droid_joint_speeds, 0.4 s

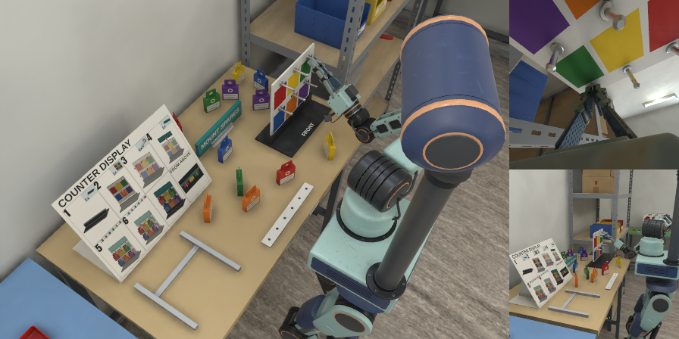R joints 106 87 40 101 90 79 13, 417 -442 1051, 86 -17 48, 2 96 29, 6. Torso joints 416. Base. Camera -75 672 2018, 34 -52 -79, -84 -55 0

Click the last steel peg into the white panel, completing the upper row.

[0.10, -0.02, 0.09, 0.30, 0.30, -0.15, 0.19, 1.00, -0.001, 0.000, 0.000, 0.000]
